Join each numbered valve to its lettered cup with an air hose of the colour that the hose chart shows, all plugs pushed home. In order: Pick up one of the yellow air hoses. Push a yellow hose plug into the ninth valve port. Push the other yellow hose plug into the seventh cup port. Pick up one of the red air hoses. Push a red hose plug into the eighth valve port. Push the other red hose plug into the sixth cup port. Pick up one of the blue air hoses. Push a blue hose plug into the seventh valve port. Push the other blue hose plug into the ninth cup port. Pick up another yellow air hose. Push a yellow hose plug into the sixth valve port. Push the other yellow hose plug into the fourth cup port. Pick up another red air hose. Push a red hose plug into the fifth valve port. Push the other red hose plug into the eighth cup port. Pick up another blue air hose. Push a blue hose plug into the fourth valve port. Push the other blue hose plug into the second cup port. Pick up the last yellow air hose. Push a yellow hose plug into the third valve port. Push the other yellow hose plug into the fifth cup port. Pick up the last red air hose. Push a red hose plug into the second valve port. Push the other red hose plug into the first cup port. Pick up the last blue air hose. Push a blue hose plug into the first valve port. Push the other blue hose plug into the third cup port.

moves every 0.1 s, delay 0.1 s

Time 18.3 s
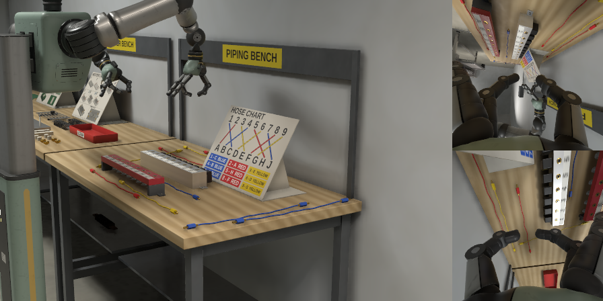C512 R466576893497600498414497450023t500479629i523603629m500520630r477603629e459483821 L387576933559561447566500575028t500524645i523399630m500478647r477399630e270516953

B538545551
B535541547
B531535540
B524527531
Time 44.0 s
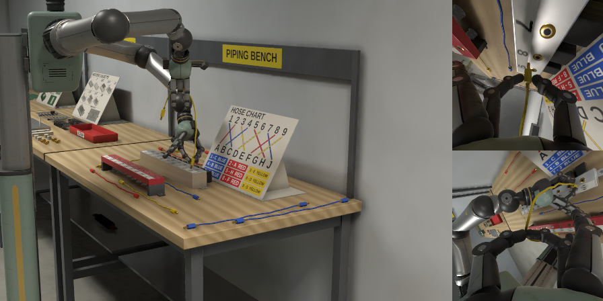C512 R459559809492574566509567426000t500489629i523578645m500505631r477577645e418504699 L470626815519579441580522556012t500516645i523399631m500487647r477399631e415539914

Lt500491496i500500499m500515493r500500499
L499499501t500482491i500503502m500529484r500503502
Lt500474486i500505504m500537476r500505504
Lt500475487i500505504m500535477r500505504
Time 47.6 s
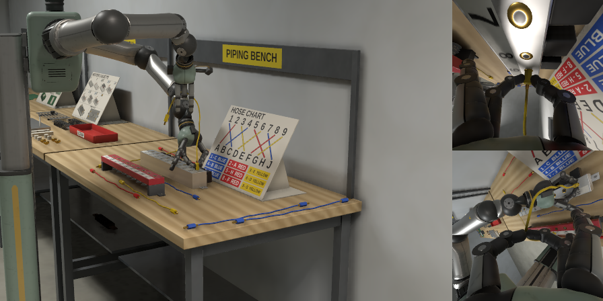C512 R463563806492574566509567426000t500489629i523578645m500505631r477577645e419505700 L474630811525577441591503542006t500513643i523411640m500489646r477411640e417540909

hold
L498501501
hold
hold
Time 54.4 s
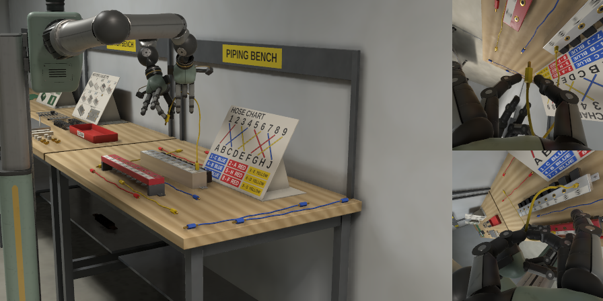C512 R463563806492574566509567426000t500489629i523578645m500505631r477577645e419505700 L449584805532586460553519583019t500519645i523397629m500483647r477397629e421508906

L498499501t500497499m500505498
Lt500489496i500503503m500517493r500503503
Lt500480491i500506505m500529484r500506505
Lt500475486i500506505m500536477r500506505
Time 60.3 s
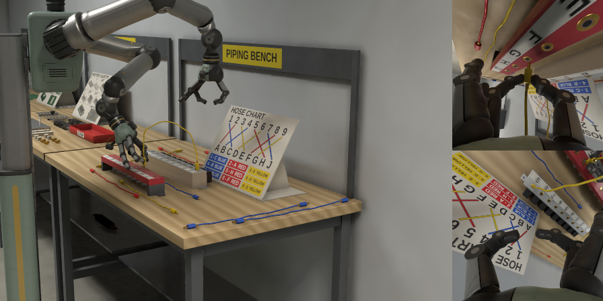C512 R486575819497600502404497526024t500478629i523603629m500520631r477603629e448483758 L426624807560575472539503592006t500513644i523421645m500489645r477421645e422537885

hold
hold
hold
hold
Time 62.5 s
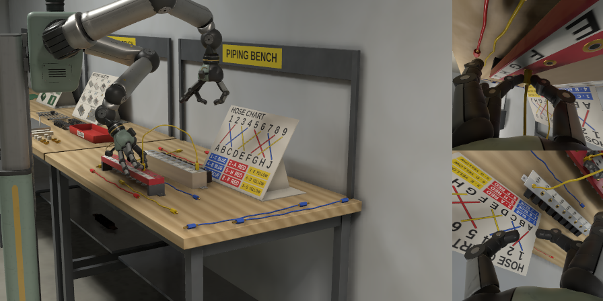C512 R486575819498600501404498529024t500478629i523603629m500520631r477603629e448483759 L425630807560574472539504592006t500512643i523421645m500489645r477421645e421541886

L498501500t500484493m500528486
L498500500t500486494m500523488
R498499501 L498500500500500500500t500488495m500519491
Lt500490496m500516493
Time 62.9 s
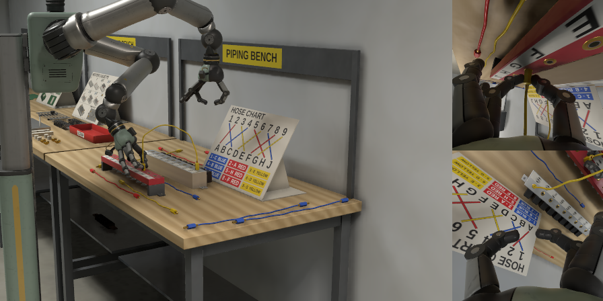C512 R486575819498600501404498529024t500478629i523603629m500520631r477603629e448483759 L425629807559575472539503592007t500513644i523423645m500489646r477423645e420542887

Lt500492497m500513495
Lt500493498m500511496
Lt500495498m500508497
Lt500498499m500503499
Lt500500499m500500499
Lm500499500
Lt500501500
Lm500499500
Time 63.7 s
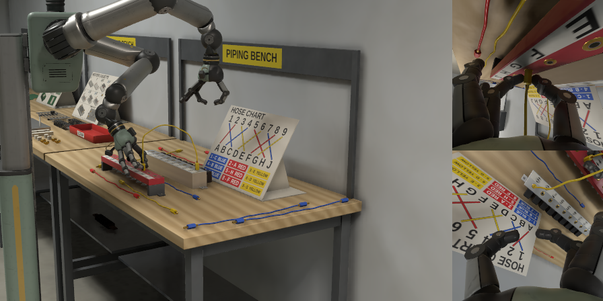C512 R486575819498600501404498529024t500478629i523603629m500520631r477603629e448483759 L425630807559575472539503592011t500515644i523423645m500487646r477423645e420542887

Lt500503500m500497500
Lt500508500i500492496m500492500r500492496
Lt500509500i500486492r500486492
L499499501t500505501i500486492r500486492
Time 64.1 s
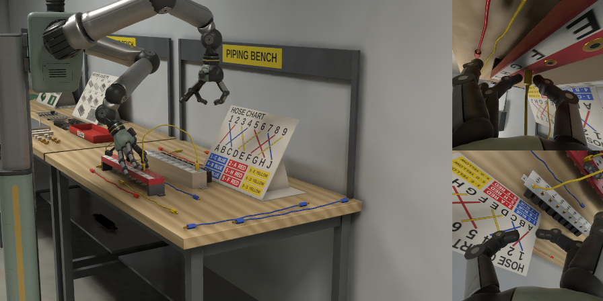C512 R486575819498600501404498529024t500478629i523603629m500520631r477603629e448483759 L425630807559575472539503592020t500520644i523419643m500482646r477419643e420542886

Li500487492r500487492
Li500490493r500490493
L498499501i500491493r500491493
L496496502i500494495r500494495
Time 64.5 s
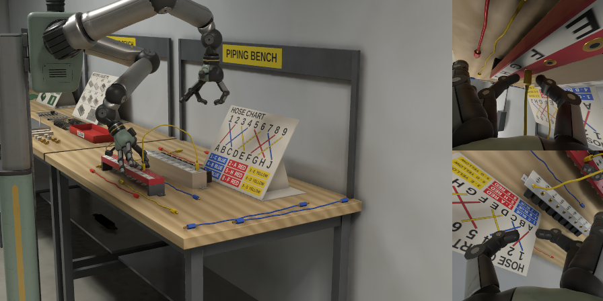C512 R486575819498600501404498529024t500478629i523603629m500520631r477603629e448483759 L425630807559575472539503592027t500523645i523403634m500479646r477403634e420542887

L493491504i500496497m500499501r500496497
L488485509500501499500
L485482515499504499500
L486484522499506499500
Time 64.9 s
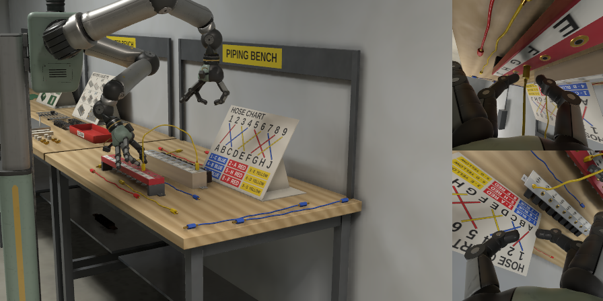C512 R486575819498600501404498529024t500478629i523603629m500520631r477603629e448483759 L422625809559575471541503591028t500523645i523397629m500478647r477397629e420544889

L487486526499508498500e509450519
L487488526499508498500e512434506
L490491520499507499500e507434492
L494494515499505499500e504446486
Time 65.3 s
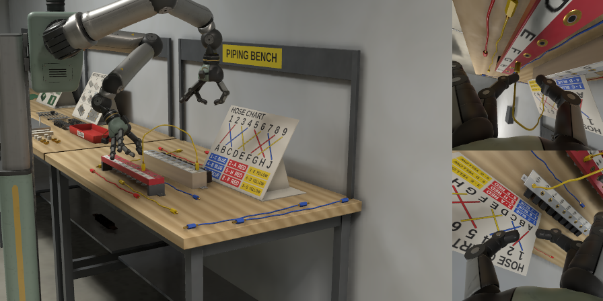C512 R486575819498600501404498529024t500478629i523603629m500520631r477603629e448483759 L417620820558573463550504586028t500523645i523398629m500478647r477398629e423526896

L496496513500505500500e500468503
L497495512499505500500e496490526
Re501503503 L496494511498505499500e487521558
L499493513498504498500e476543578
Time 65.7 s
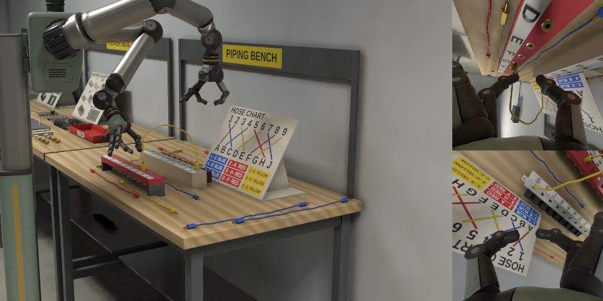C512 R486575819498600501404498529024t500478629i523603629m500520631r477603629e448483759 L415618826555572458557504582028t500523645i523398629m500478647r477398629e421517906

L499495515498504498500e471536567
L499495516499505498500e476516546
L499491523499508497500e467504553
L501486534498510497500e449494570
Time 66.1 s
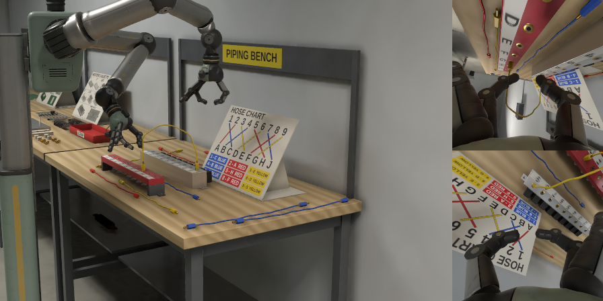C512 R486575820498600501404498529024t500478629i523603629m500520631r477603629e448483759 L415616833554571454562504578028t500523645i523398629m500478647r477398629e413526925

L503482543498511497500e435480574
L505478549498512497500e428471566
L508476550498512497500e420470555
L510475549498511498500e417479541
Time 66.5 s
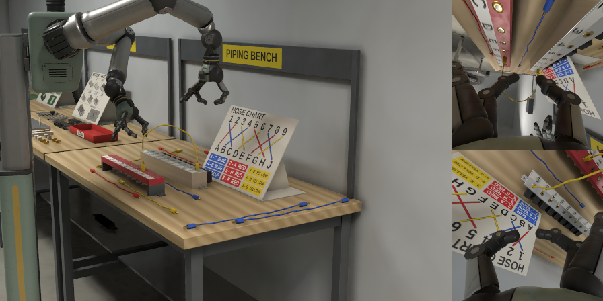C512 R486575820498600501404498529024t500478629i523603629m500520631r477603629e448483758 L418606854547566442576503565028t500523645i523398630m500478647r477398630e377516960

L510475549499510498500e419489529
L510476549499510498500e426498519
L511475549499510499500e439505510
L511474548499509499500e455506503
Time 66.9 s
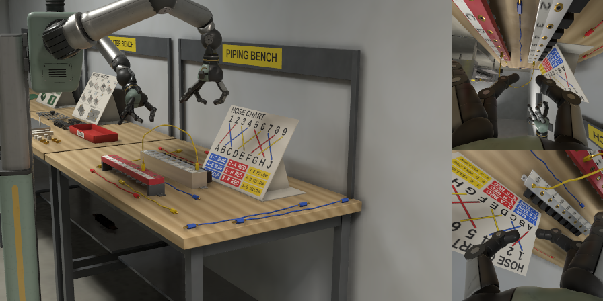C512 R486575819498600501404498529024t500478629i523603629m500520631r477603629e448483759 L421596873541563434584501554028t500523645i523398630m500478647r477398630e350514969

L510473548500508499500e467505501
L510470547500506499500
L508471542500504500500
L506472537500503500500
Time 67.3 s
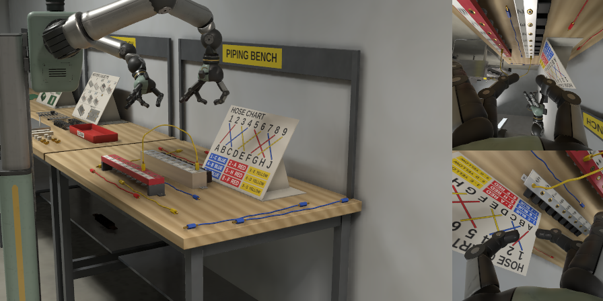C512 R486575820498600501404498529024t500478629i523603629m500520631r477603629e448483759 L426583895535561429590500544028t500523645i523398630m500478647r477398630e330516970

L505478528
L503485518501501500500
L502491509
hold
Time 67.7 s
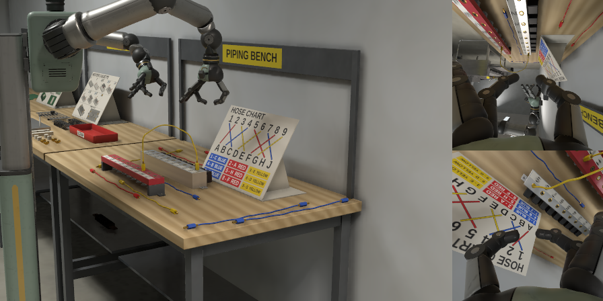C512 R486575820498600501404498529024t500478629i523603629m500520631r477603629e448483759 L427576904534561428591500542028t500523645i523398630m500478647r477398630e328515970

L500499499
hold
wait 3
L500499497
L500499496
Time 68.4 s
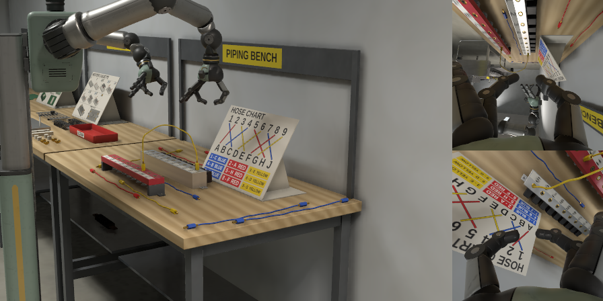C512 R486575820498600501404498529024t500478629i523603629m500520631r477603629e448483759 L427576905534562429591500542028t500523645i523398630m500478647r477398630e328515970

hold
hold
hold
B500501502
B502503511
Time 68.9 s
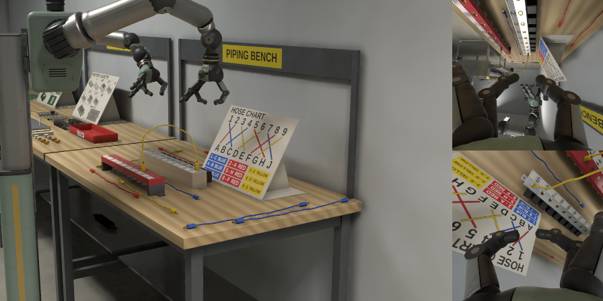C512 R486575820498600501404498529024t500478629i523603629m500520631r477603629e448483759 L427576904534562429591500542028t500523645i523398630m500478647r477398630e328515970

B505507524
L499500501 B507512539
B509517551
B511520561
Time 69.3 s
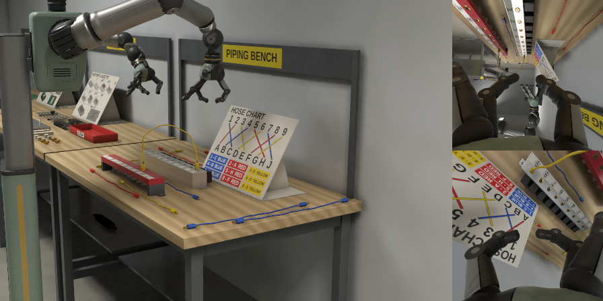C512 R487575836498600501402497520024t500478629i523603629m500520631r477603629e453483770 L421576915540562432586500550028t500523645i523398630m500478647r477398630e319515972

B512522568
R498498500500500500500 B512523572
B512523572
B512522569
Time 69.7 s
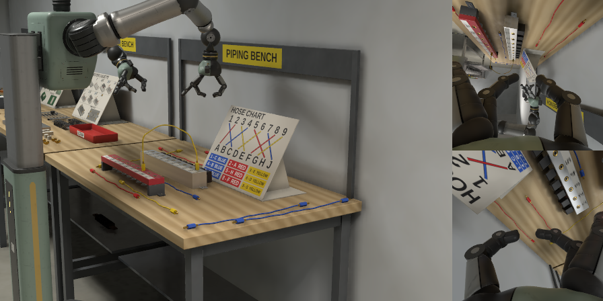C512 R482575879497600500400497499024t500478629i523603629m500520631r477603629e463483805 L401576943553562442574500567028t500523645i523398630m500478647r477398630e291515976

B511520564
B510518556
B508515546
B506510533
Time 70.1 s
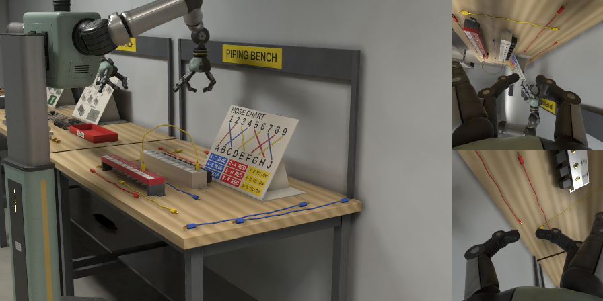C512 R471575915498600499402497481024t500478629i523603629m500520631r477603629e466483840 L380576963563561452560500580028t500523645i523398630m500478647r477398630e264515975

B503505519
hold
hold
hold
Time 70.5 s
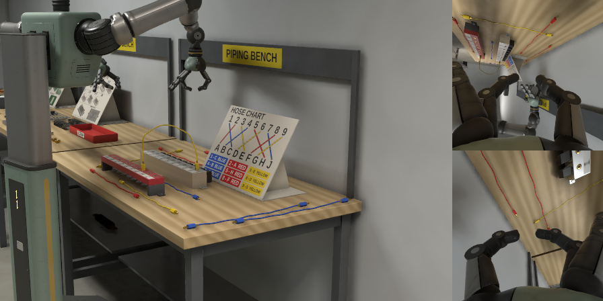C512 R467575923498600499403498476024t500478629i523603629m500520631r477603629e465483851 L374576966565561455557500582028t500523645i523398630m500478647r477398630e255515973

hold
hold
hold
hold
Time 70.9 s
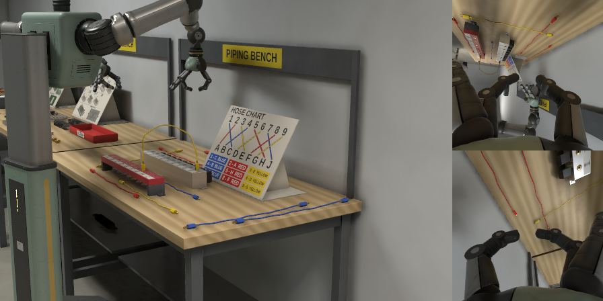C512 R467575923497600499403497476024t500478629i523603629m500520631r477603629e465483851 L374576967565562455557500582028t500523645i523398630m500478647r477398630e255515973

hold
hold
hold
R502505498
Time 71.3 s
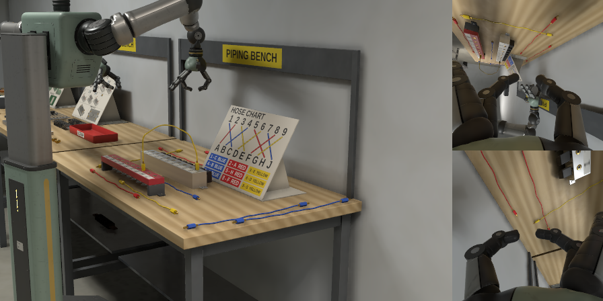C512 R467575923497600500403497476024t500478629i523603629m500520631r477603629e465483851 L374576966565562455557500582028t500523645i523398630m500478647r477398630e255515973

R505513498
R510524497
R515534496
R518544494
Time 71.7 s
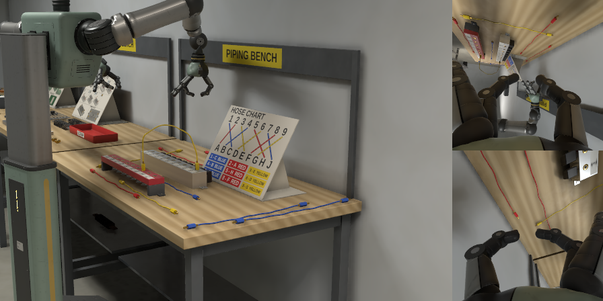C512 R470583923497600499403497476024t500478629i523603629m500520631r477603629e466486852 L374576967565561455557500582028t500523645i523398630m500478647r477398630e255515973

R520549494
R521551495
R522551495
R521551495
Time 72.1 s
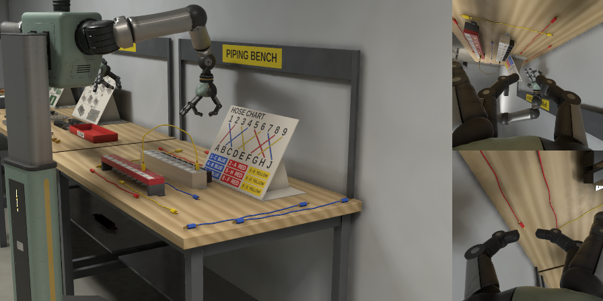C512 R479605921497600499403497476024t500478629i523603629m500520631r477603629e469499854 L374576966565562455557500582028t500523645i523398630m500478647r477398630e255515973

R521551494
R518545495501501499500
R516538495
R511526496e498527505
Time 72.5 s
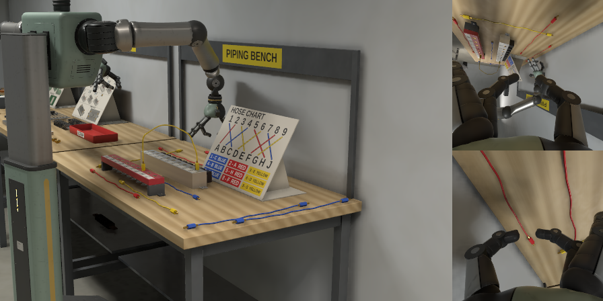C512 R488626920497600499403497477024t500478629i523603629m500520631r477603629e469513858 L374576967565562455557500582028t500523645i523398630m500478647r477398630e255515973

R506517497500500500500e497523504
R503507498e497513503
hold
hold
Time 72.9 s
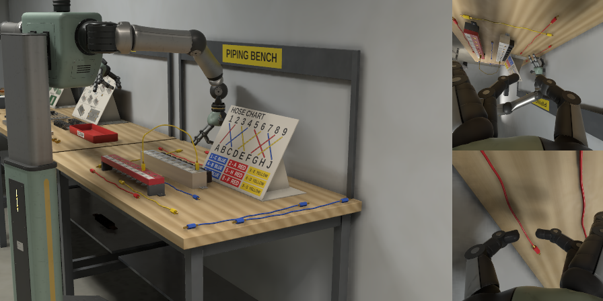C512 R491632919497600499403497477024t500478629i523603629m500520631r477603629e468522859 L374576966565562455557500582028t500523645i523398630m500478647r477398630e255515973

hold
hold
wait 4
R501500498
hold
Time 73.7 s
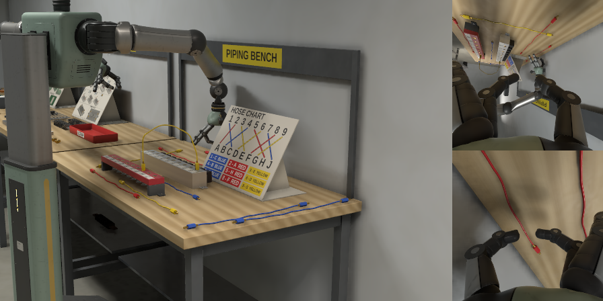C512 R491632919497600499403497477024t500478629i523603629m500520631r477603629e468522859 L374576966565562455557500582028t500523645i523398630m500478647r477398630e255515973

hold
R499499498
hold
R500499498t500502500m500498500
R501501498500502500500t500502499i500499501m500497499r500499501
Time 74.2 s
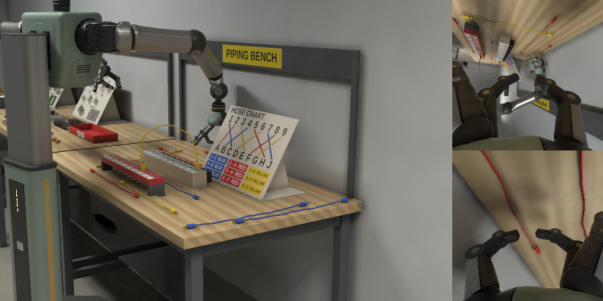C512 R491632919497600499403497477024t500478629i523603629m500520631r477603629e469522859 L374576966565562455557500582028t500523645i523398630m500478647r477398630e255515973

R502503498500504500500t500504498i500495504m500494497r500495505
R504507498500507500500t500499500i500501500m500499500r500501500
R506510498500511500500t500501500i500500501m500498500r500499500
R507513497500514500500t500500501i500502498m500502501r500502498
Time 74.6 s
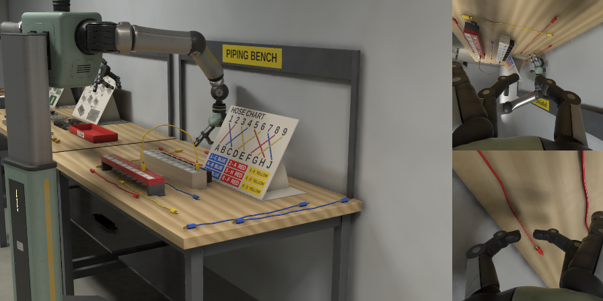C512 R492634919497600499401497483018t500480628i523600631m500516629r477601631e468524859 L374576966565562455557500582028t500523645i523398630m500478647r477398630e255515973

R509515497501515500500r500502498
R509516497501515499500i500502499
R508515497500514499500i500502498
R506514497500511500500i500503497r500504497
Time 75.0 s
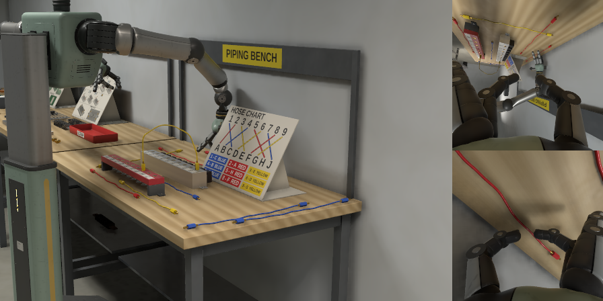C512 R496641918497600500400497505020t500480629i523600632m500517630r477600632e466530861 L374576966565562455557500582028t500523645i523398630m500478647r477398630e255515973

R504513498500509500500
R502512498r500502498
R500510498t500502500m500499500
R499507498t500505500m500496500
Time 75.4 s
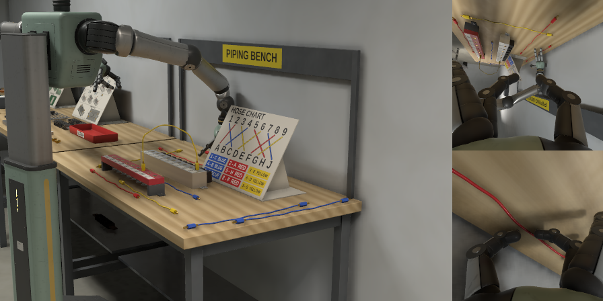C512 R498647918497600500402497518020t500480629i523602629m500518630r477603629e463536864 L374576966565562455557500582028t500523645i523398630m500478647r477398630e255515973

R499503499501501500500
Rm500496500
R498502498500500500500t500503501m500496501
R498502498m500496501
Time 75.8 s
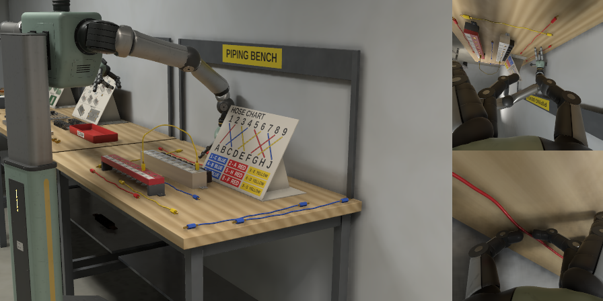C512 R498649918498600501402498519012t500484628i523603629m500514630r477603629e463538864 L374576966565562455557500582028t500523645i523398630m500478647r477398630e255515973

Rt500503501m500495501
Rt500503500m500495500
Rt500504500m500495500
Rm500495500
